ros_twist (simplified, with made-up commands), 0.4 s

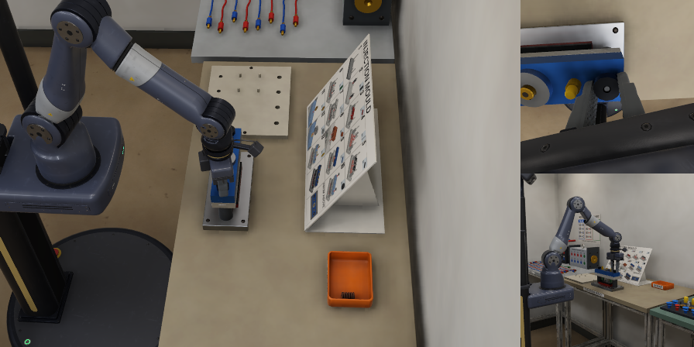R 470 -108 135, -1 0 -100, 25 -97 0, 27. Base. Camera 698 -1220 1523, -8 64 -77, 100 8 -4

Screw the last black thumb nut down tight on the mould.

twist: {linear: {x: 0.000, y: 0.000, z: 0.000}, angular: {x: 0.00, y: 0.01, z: 0.00}}
gripper: {position: 0.042}
cmd_vel: {linear: {x: 0.000, y: 0.000}, angular: {z: 0.000}}
